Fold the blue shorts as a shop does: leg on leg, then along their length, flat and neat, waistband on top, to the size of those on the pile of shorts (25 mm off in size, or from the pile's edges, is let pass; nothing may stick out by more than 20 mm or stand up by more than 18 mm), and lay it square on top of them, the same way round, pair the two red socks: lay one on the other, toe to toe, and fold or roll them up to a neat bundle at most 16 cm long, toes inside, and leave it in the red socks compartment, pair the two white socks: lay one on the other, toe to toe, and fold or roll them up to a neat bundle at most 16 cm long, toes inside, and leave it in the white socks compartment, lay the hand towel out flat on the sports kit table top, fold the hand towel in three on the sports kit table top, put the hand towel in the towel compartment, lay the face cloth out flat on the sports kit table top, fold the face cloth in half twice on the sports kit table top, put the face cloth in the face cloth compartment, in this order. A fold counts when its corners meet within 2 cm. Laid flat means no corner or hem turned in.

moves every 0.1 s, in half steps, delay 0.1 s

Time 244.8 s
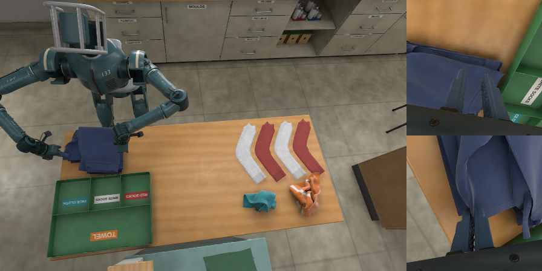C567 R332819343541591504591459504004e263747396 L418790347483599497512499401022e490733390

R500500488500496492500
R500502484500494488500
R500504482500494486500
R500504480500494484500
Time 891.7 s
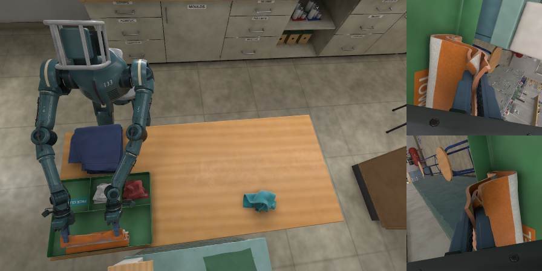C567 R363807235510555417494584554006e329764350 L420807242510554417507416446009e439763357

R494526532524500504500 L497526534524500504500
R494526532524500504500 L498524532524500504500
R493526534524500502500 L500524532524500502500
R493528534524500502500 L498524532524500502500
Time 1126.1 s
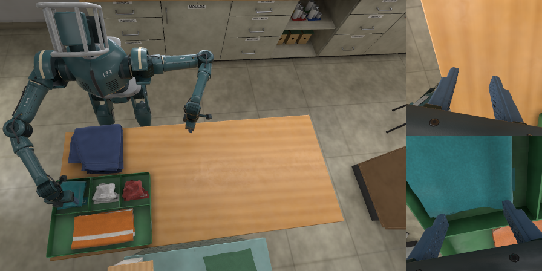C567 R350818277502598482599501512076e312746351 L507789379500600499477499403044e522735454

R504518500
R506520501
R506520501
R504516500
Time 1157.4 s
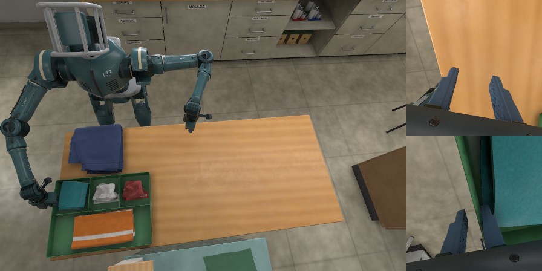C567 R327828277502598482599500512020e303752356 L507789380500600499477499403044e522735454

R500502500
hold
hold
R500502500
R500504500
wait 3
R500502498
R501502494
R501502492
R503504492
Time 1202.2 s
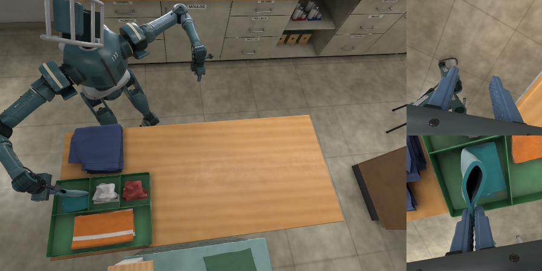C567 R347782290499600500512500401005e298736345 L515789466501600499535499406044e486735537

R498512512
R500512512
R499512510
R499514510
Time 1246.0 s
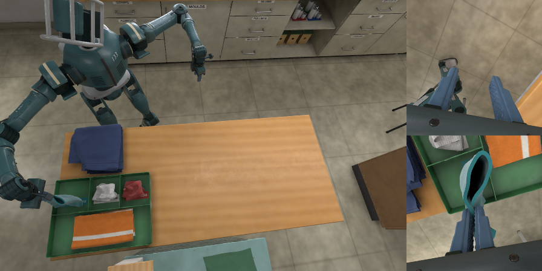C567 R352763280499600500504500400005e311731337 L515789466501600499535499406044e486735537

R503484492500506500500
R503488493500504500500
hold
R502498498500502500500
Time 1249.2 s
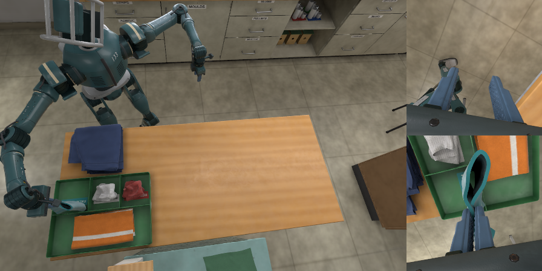C567 R363758273500600500512500401005e325727332 L515789466501600499535499406044e486735537

hold
hold
hold
hold
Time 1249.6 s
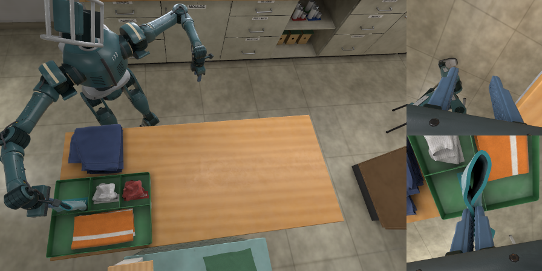C567 R363758273500600500512500401005e325727332 L515789466501600499535499406044e486735537

hold
hold
hold
hold
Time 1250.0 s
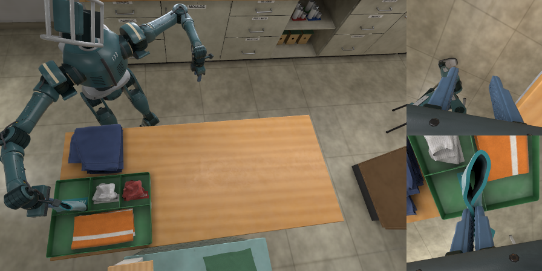C567 R363758273500600500512500401005e325727332 L515789466501600499535499406044e486735537

hold
hold
hold
hold
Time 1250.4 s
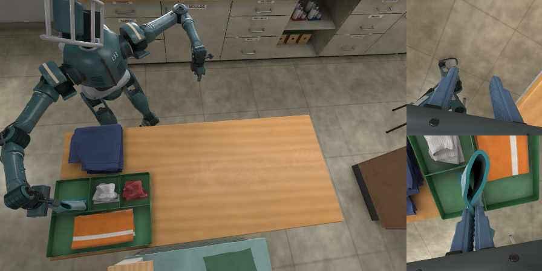C567 R363758273500600500512500401005e325727332 L515789466501600499535499406044e486735537

hold
hold
R500502502
R501508508500502500500
R500516516500506500500
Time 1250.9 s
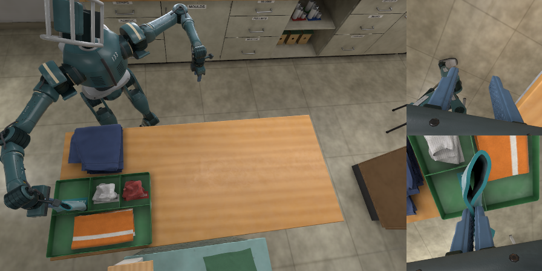C567 R363758273500600500512500401005e325728332 L515789466501600499535499406044e486735537

R497526523500508500500
R494532527500508500500
R492534527500508500500
R490532526500506500500
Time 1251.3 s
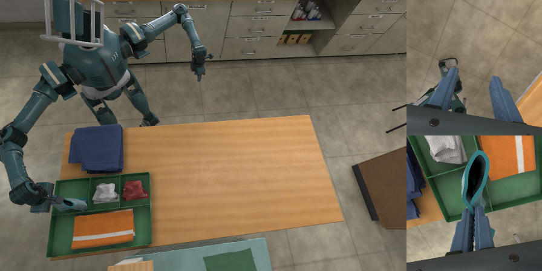C567 R362763277499600500507500400005e319731334 L515789466501600499535499406044e486735537

R490530526
R490526528
R490526528
R492530527
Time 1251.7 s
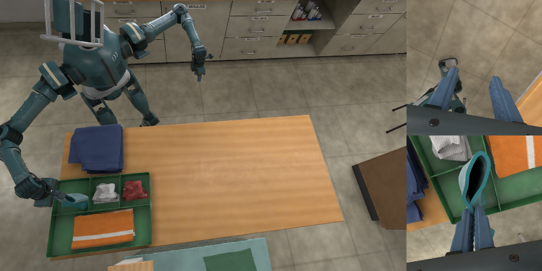C567 R360770283499600500504500400005e312734337 L515789466501600499535499406044e486735537

R492530527
R492528527502498500500
R492528527502496500500
R494528525500496500500
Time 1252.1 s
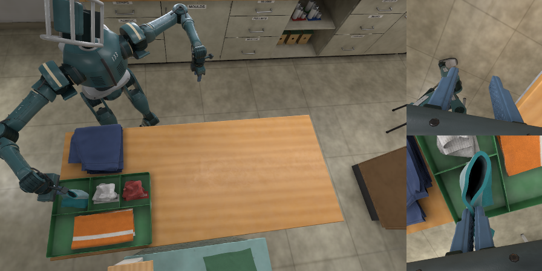C567 R358776289499600500505500400005e306735340 L515789466501600499535499406044e486735537

R490528526500496500500
R488530528
R488530528500496500500
R490530528500494500500
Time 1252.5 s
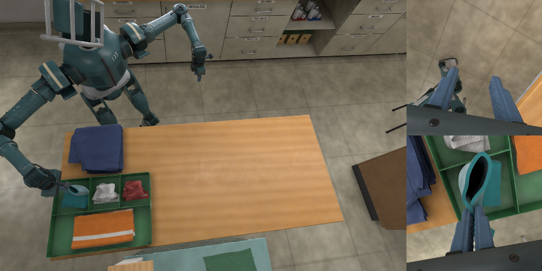C567 R357781294499600500507500400005e301736343 L515789466501600499535499406044e486735537

R490526526500494500500
R489522524
R492518517500496500500
R494514513
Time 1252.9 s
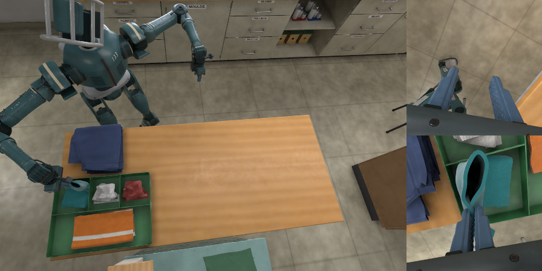C567 R354788300499600500511500401005e296736346 L515789466501600499535499406044e486735537

R497508507502498500500
R498502502
hold
R500500500
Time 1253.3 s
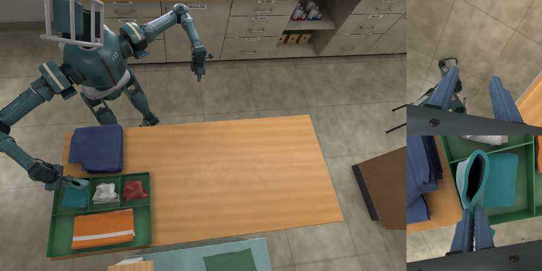C567 R353790302499600501512501401005e295736347 L515789466501600499535499406044e486735537

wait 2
R495496497498498500500
R491494493498496500500
R488492490500494500500
R488490486500494500500
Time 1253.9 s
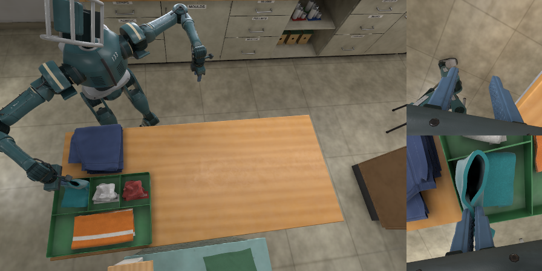C567 R352789301499600500514500401004e295736348 L515789466501600499535499406044e486735537

R490488485500494500500
R492488485500494500500
R492488485500494500500
R492486485498494500500
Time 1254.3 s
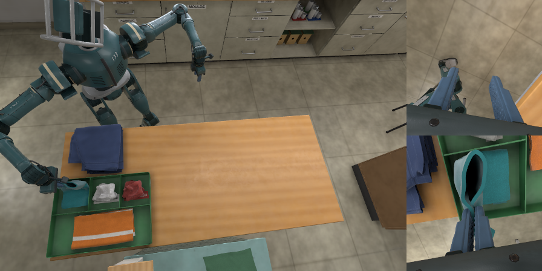C567 R350787298499600500518500402004e295736348 L515789466501600499535499406044e486735537

R496486484498494500500
R498486484500494500500
R500488486
R501490490500496500500
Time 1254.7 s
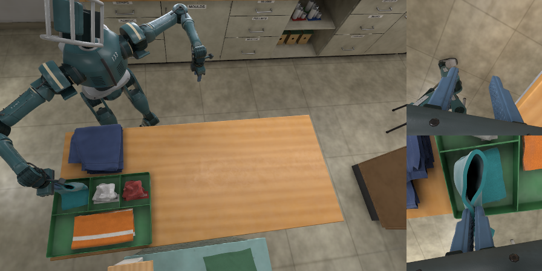C567 R349784294500600500522500402004e296736347 L515789466501600499535499406044e486735537

hold
hold
hold
hold
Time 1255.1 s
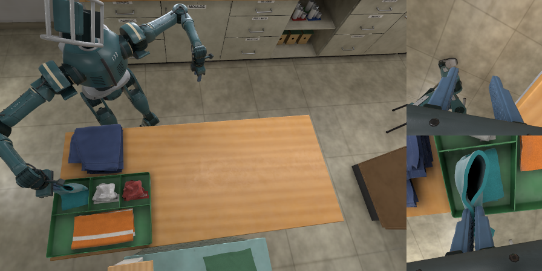C567 R349783293500600500523500403004e297736346 L515789466501600499535499406044e486735537

R502500498500502500500
R503502495
R505504495500504500500
R505504495500506500500
R503504493500506500500
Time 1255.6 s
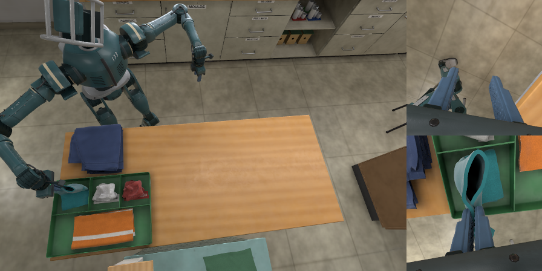C567 R350783293500600500521500402004e297736345 L515789466501600499535499406044e486735537

R503502493500506500500
R505502493500506500500
R505502493500506500500
R503504495500504500500
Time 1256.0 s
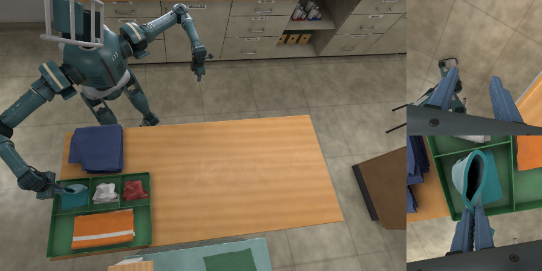C567 R351784292500600500516500401004e299736344 L515789466501600499535499406044e486735537

R501504496
R502502498500502500500
hold
hold
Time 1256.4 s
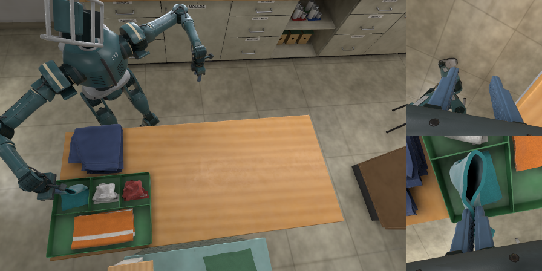C567 R351784291500600500514500401004e300737344 L515789466501600499535499406044e486735537

hold
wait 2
R502496498
R503490495
R506486489500502500500
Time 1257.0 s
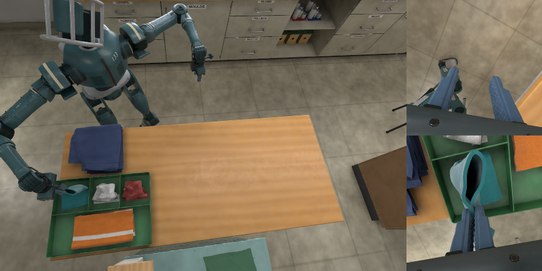C567 R351784290500600500514500401004e300737344 L515789466501600499535499406044e486735537

R508484487
R508484485
R506484485
R506484485500502500500
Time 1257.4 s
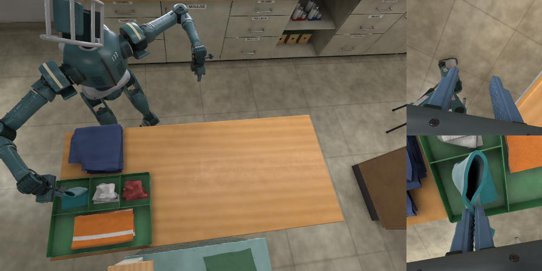C567 R353781287500600500513500401004e303736342 L515789466501600499535499406044e486735537

R506484485
R506484483
R504486483
R504486483
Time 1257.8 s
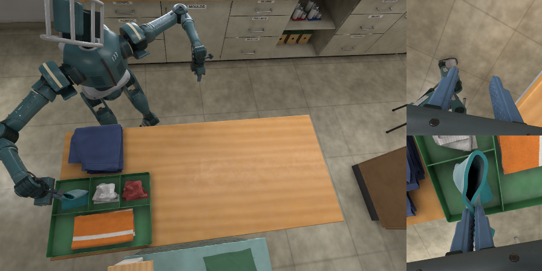C567 R354777284500600500512500401004e306736340 L515789466501600499535499406044e486735537

R506486483
R506486485e515490492
R504488487
R504492489
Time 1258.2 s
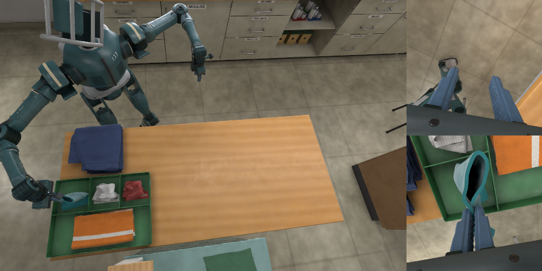C567 R355775281500600500512500401004e309735338 L515789466501600499535499406044e486735537

R503494490
hold
hold
hold
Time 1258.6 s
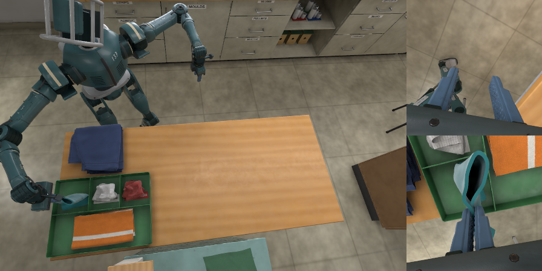C567 R355773279500600500512500401004e312734337 L515789466501600499535499406044e486735537

hold
hold
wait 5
R502492500
R504486499
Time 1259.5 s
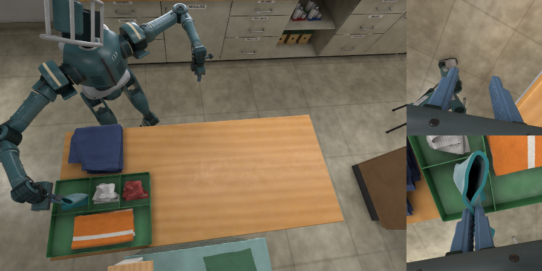C567 R355773279500600500512500401004e312734337 L515789466501600499535499406044e486735537

R504480497
R504478497
R508478497
R509480495
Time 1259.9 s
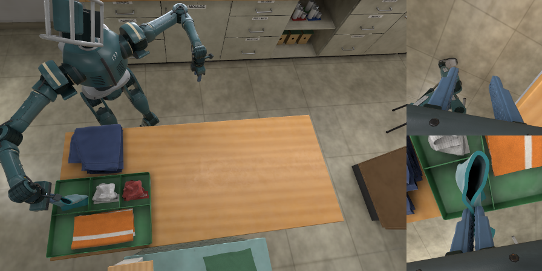C567 R356769279500600500512500401004e313733336 L515789466501600499535499406044e486735537

R511480494
R509478495
R509478491
R508480489
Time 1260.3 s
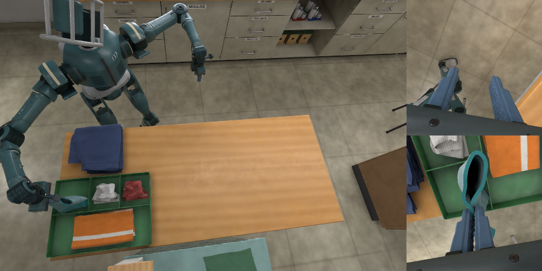C567 R358765278500600500512500401004e316732335 L515789466501600499535499406044e486735537

R508482489
R508488487
R510494482
R512498482
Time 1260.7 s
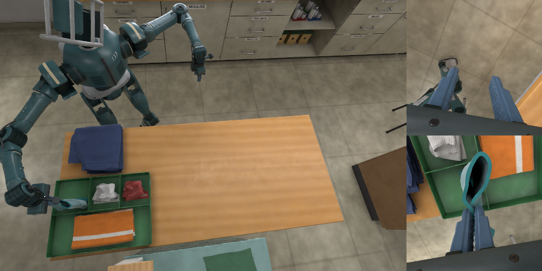C567 R360761275500600500512500401004e320730334 L515789466501600499535499406044e486735537

R510500482
R508498483
R504498483
R502500488
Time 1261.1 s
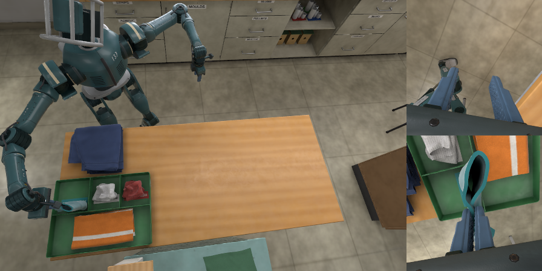C567 R362761271500600500512500401004e326729332 L515789466501600499535499406044e486735537

R501500494
hold
hold
hold
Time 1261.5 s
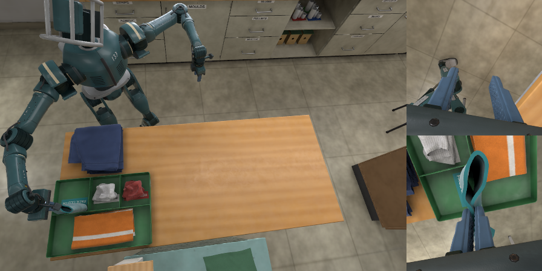C567 R362761270500600500512500401004e328728332 L515789466501600499535499406044e486735537

hold
hold
hold
hold
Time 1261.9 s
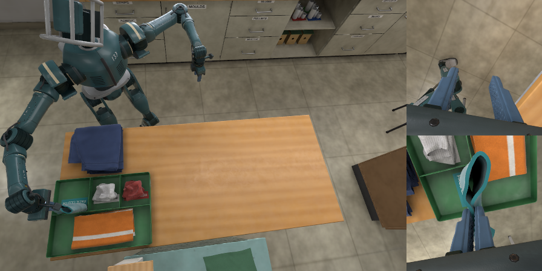C567 R362761270500600500512500401004e328728332 L515789466501600499535499406044e486735537

hold
hold
hold
hold
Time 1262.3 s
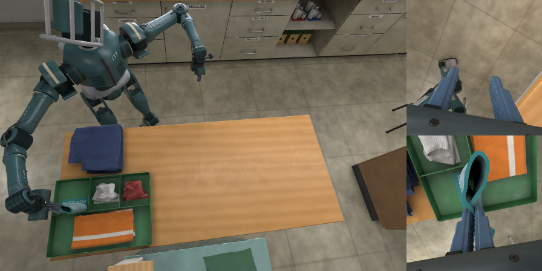C567 R362761270500600500512500401004e328728332 L515789466501600499535499406044e486735537

hold
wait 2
R500498500
R500496500
R498494500
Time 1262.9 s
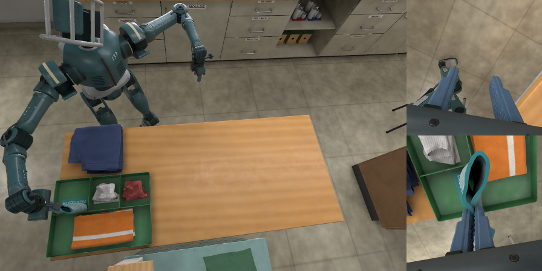C567 R362761270500600500512500401004e328728332 L515789466501600499535499406044e486735537

R498494498
R496494499
R498494500
hold
